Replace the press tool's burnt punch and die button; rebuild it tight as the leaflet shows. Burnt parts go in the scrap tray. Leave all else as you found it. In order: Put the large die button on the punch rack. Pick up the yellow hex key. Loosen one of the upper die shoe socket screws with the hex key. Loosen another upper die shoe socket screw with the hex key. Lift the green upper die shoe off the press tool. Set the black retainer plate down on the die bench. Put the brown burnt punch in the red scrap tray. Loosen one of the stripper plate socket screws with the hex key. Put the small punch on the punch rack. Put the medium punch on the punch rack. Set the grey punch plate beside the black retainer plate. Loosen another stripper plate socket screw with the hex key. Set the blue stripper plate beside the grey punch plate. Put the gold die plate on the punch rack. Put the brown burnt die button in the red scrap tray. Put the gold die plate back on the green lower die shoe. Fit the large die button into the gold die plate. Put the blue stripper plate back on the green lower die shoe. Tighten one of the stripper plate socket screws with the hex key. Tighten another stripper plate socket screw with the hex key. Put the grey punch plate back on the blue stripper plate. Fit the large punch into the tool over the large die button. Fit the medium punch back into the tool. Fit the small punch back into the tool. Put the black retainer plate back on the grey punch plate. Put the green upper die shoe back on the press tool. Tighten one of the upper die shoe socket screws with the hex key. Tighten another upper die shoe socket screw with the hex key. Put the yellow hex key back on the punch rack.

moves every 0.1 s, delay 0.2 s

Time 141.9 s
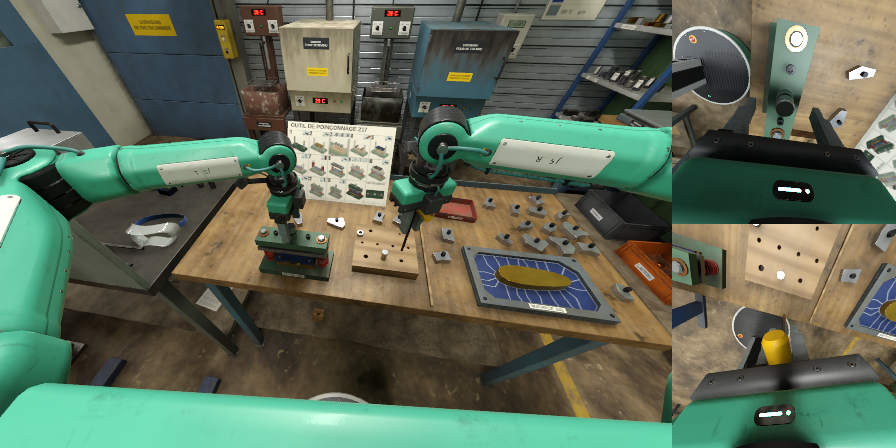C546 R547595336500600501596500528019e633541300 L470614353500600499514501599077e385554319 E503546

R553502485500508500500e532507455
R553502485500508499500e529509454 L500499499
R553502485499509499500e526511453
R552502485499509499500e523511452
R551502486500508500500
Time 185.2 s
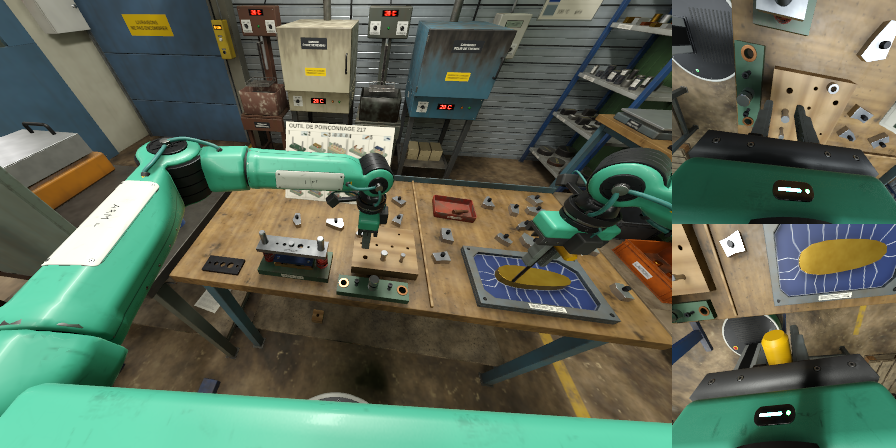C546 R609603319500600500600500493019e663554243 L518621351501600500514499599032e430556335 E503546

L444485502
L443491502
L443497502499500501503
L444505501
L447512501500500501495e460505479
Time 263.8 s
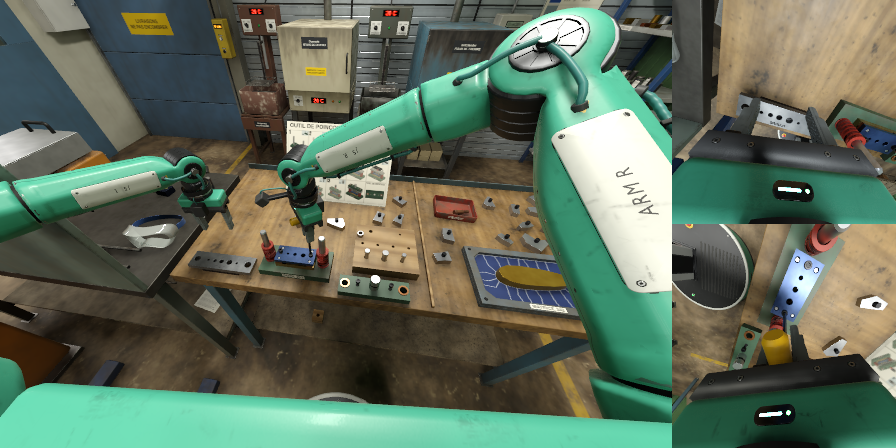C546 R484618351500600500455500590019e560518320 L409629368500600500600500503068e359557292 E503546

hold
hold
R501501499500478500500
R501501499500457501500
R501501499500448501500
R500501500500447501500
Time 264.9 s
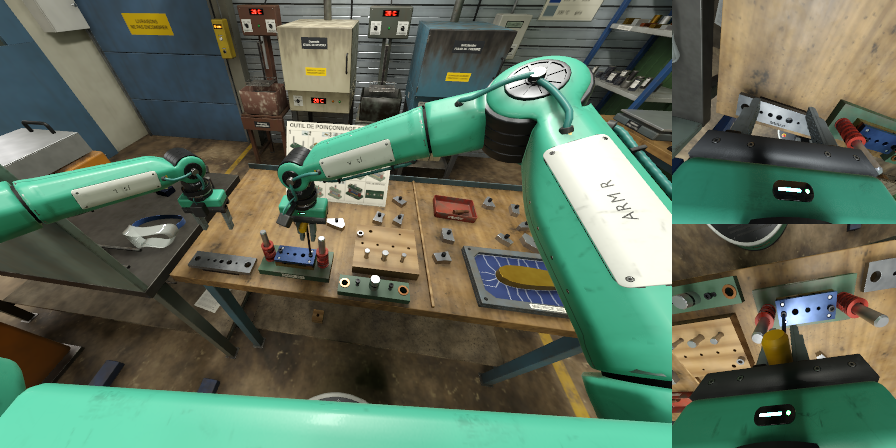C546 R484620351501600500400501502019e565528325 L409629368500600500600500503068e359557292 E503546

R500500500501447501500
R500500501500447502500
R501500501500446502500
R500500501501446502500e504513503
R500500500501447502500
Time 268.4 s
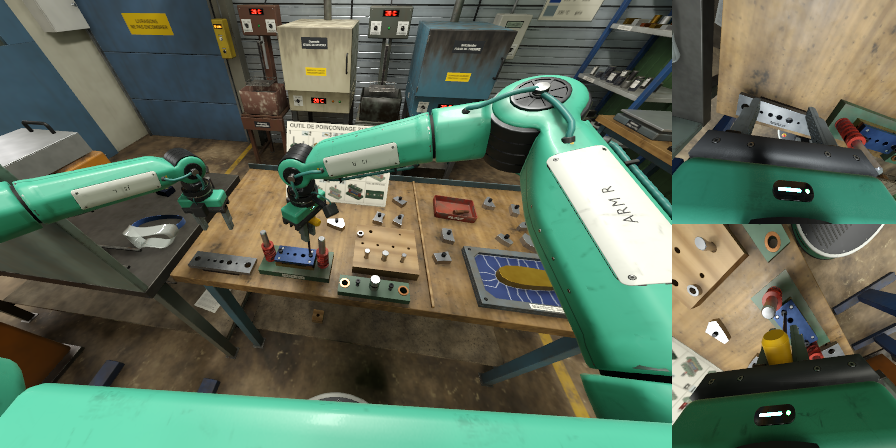C546 R484617351500600500436500423019e568532326 L409629368500600500600500503068e359557292 E503546

R501499499500551499500
R501500499500552499500e490488496
R501499499500552500500
R501499498500551500500
R501499498500551500500
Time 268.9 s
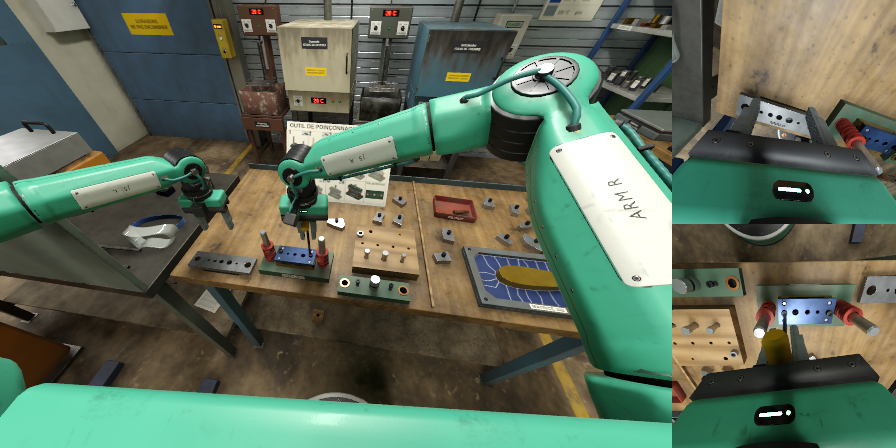C546 R484618351500600500400500508019e565526324 L409629368500600499600500503068e359557292 E503546

R501499499500551500500
R501499499499548499500
R501499499499530499500
R501498499500511500500
hold
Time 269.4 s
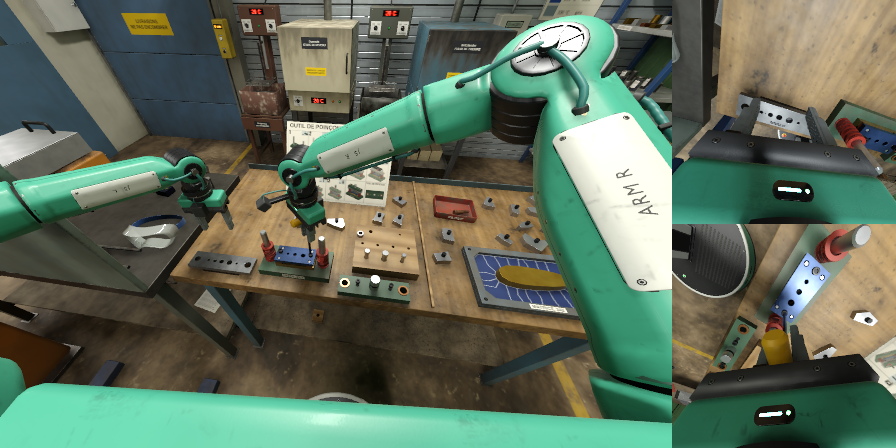C546 R484618351500600500447500585019e561519321 L409629368500600500600500503068e359557292 E503546

hold
R501504499
R501508498
R501506498
R501502499
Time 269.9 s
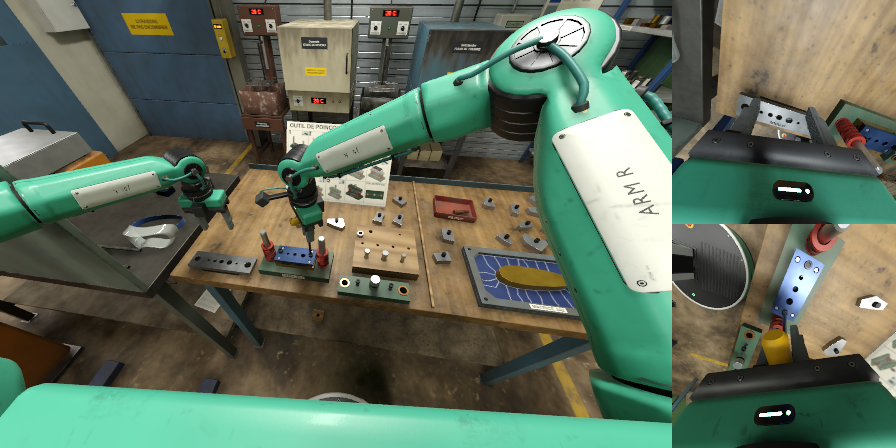C546 R484618351500600500455500589019e560518321 L409629368500600500600500503068e358557292 E503546

hold
hold
R501501499500479500500e501507503
R501501499500457500500
R500501499500447501500
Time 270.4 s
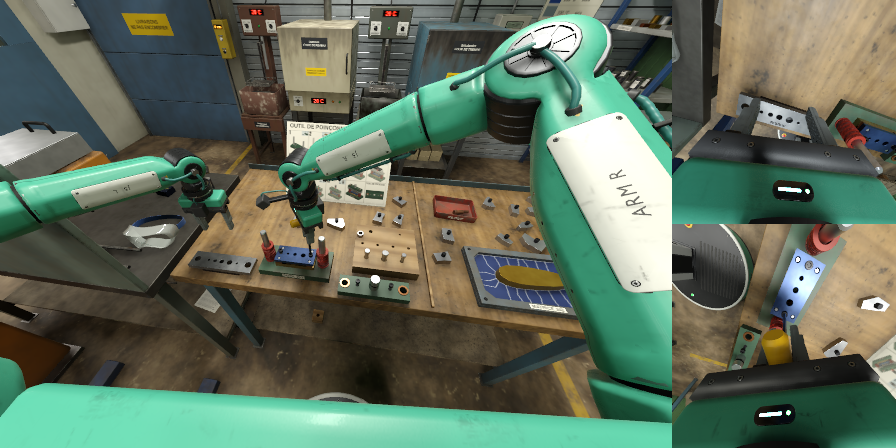C546 R484620351500600500455500589019e560519321 L409629368500600500600500503068e359557293 E503546

R500501499500447501500
R500501499500447501500
R500501500500446501500
R500501500500446501500e506516505
R500501500500447502500
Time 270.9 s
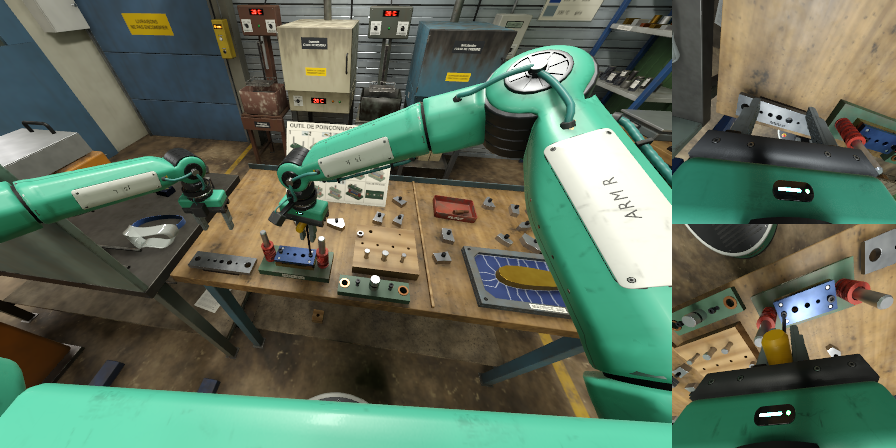C546 R484620351501600500403501522019e564526324 L409629368500600500600500503068e358557292 E503546

R500501500501447502500
R500500500501446501500
R500500500501446501500
R500500501501447502500e505512503
R501500501501447502500
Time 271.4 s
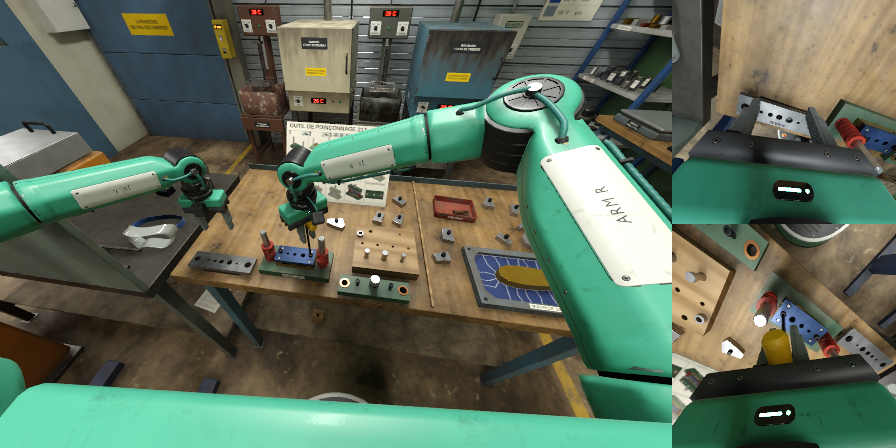C546 R483620351501600500427501432019e567533326 L409629368500600500600500503068e358557292 E503546

R500500500501446502500
R500500500501446502500
R500500500500447502500
R500500499500447502500e502510502
R500500499500447502500
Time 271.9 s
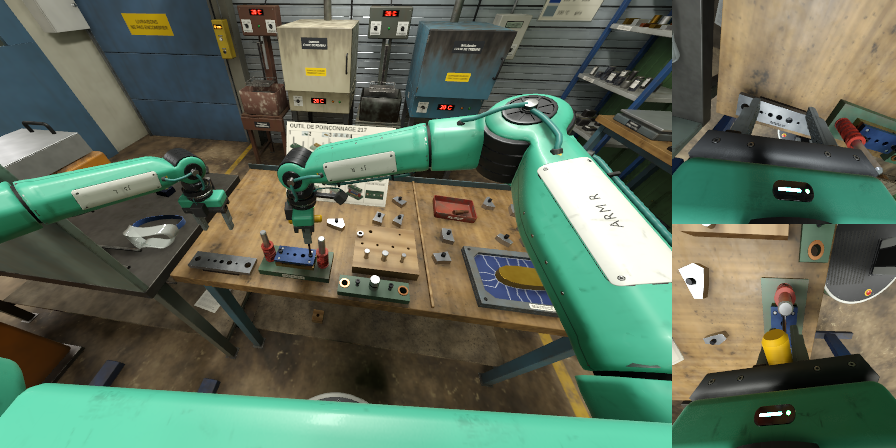C546 R484620351501600500516500401019e569539327 L409629368500600500600500503068e358557292 E503546

R500500499500446501500
R500500499500446501500
R500500499500447501500
R501500499500451501500e501508501
R501500499500468501500
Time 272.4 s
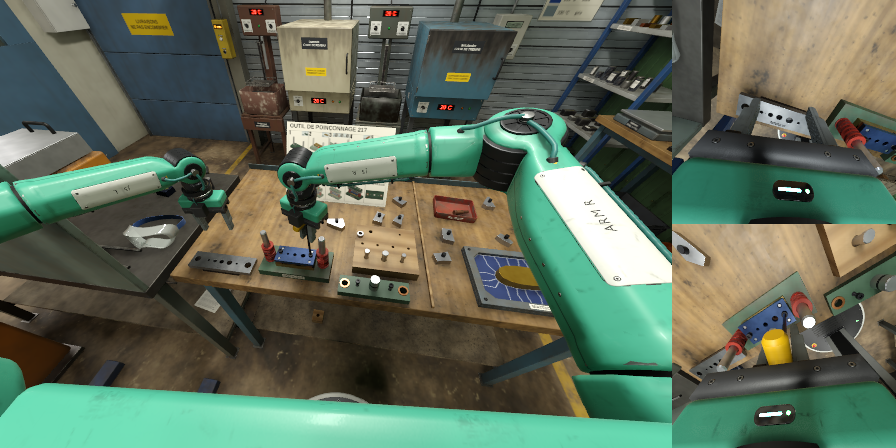C546 R483620351501600500591499458019e571543328 L409629368500600500600500503068e359557292 E503546

hold
hold
hold
R501495499501505500500
R501490499501514500500
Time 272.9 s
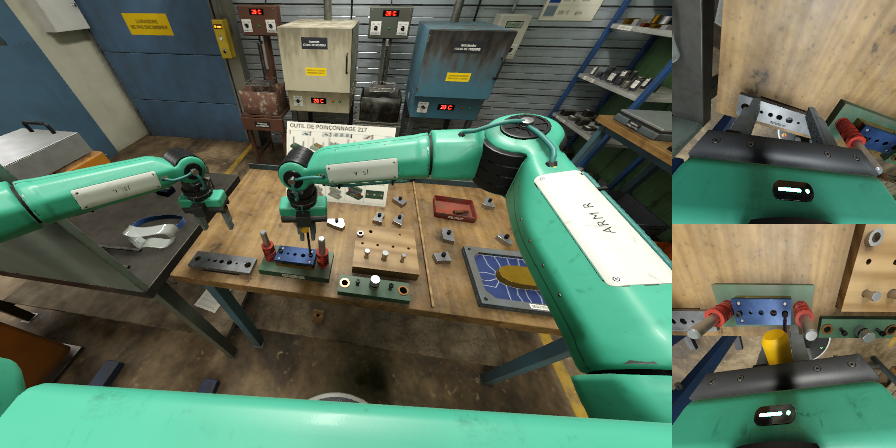C546 R483620351500600500600500504019e571545328 L409629368500600500600500503068e358557292 E503546

R501490499500529500500
R502495498500543500500
R502499498500550500500e497492499
R501499499500551500500
R501499499500551500500
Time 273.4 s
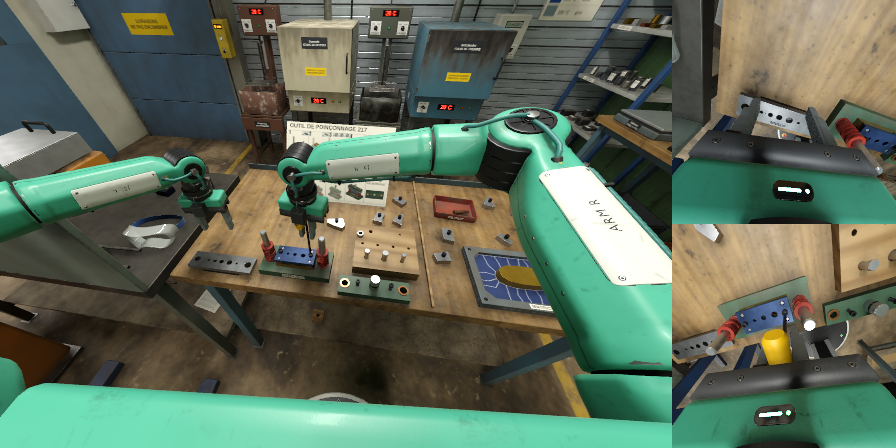C546 R484617351500600500594500465019e572542328 L409629368500600500600500503068e359557292 E503546

R502499498500551500500
R502499498500552500500e497491498
R502499498500552500500
R501499498499551500500
R501499499500551500500
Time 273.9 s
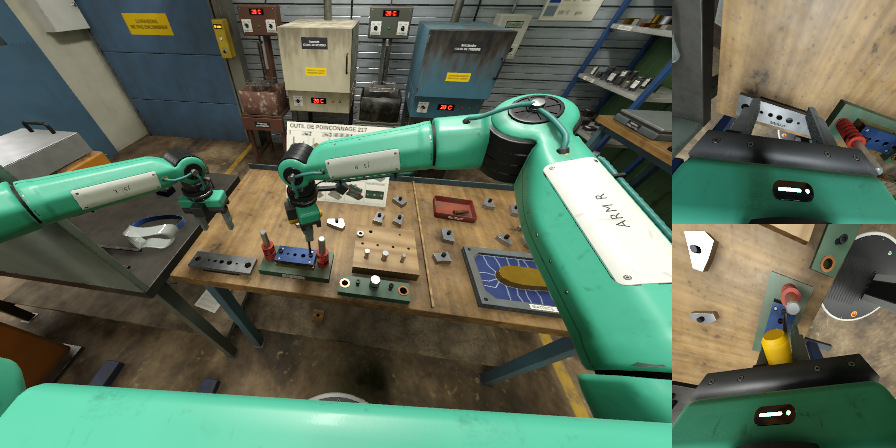C546 R484617351500600501526501403019e570537327 L409629368500600499600500503068e359557292 E503546

R501499499500552500500
R501499498500552500500e493488497
R501499499500551500500
R501499499500551499500
R501499499500551500500
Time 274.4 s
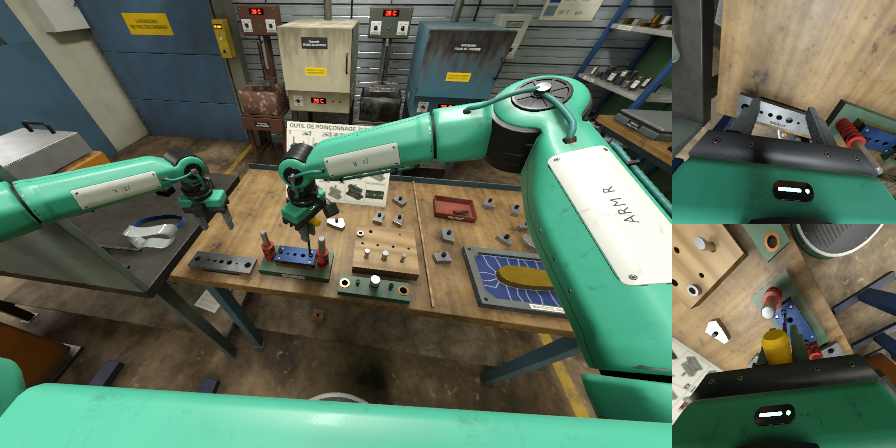C546 R484617351500600500436500423019e568531325 L409629368500600499600500503068e358557292 E503546

R501499499500551500500
R501499498500551500500
R501499498499552499500
R501499498499552500500e488487495
R501499499500551500500
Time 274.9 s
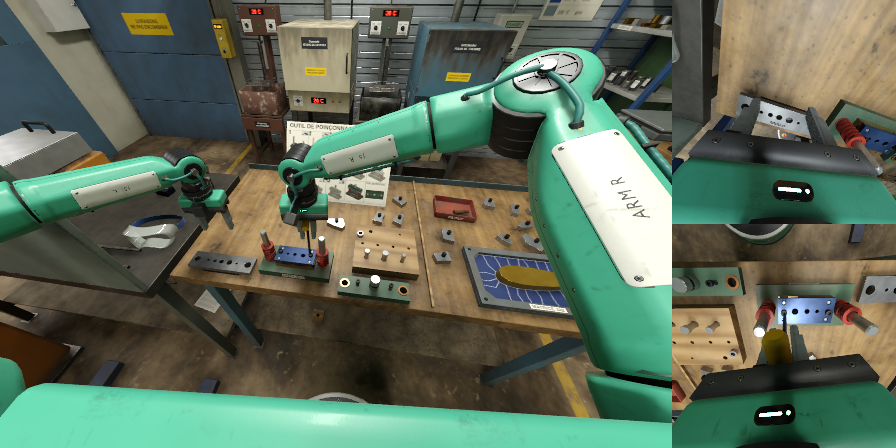C546 R484617351500600501400500507019e565525323 L409629368500600499600500503068e358557292 E503546

R501499499500551499500
R501499499500548499500
R501499499500530500500
R501499498500511500500
hold
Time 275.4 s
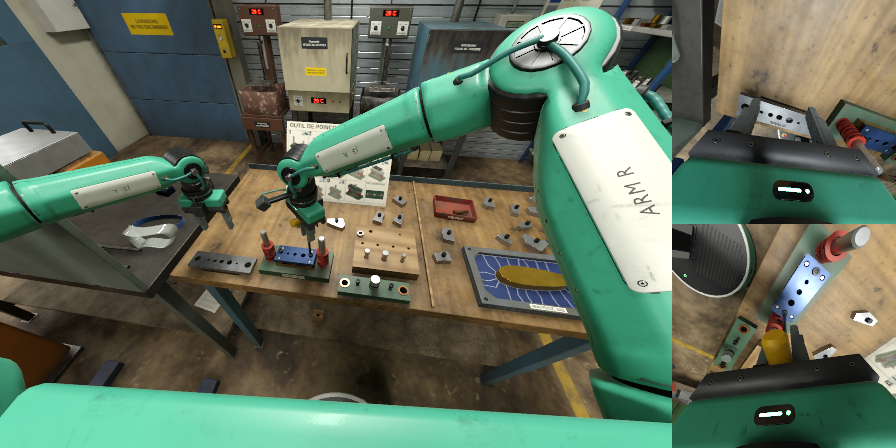C546 R484617351500600500447500585019e560517320 L409629368500600500600500503068e359557292 E503546

hold
R501504499
R501508499
R501506499
hold
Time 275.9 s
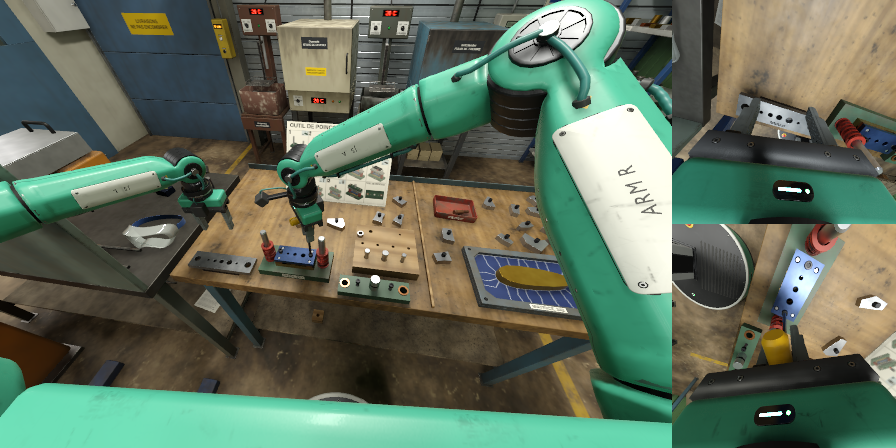C546 R484618351500600500455500589019e559517320 L409629368500600500600500503068e359557292 E503546

hold
R501502499500478501500
R501501499500455501500
R500501499500445501500
R500501499500444501500
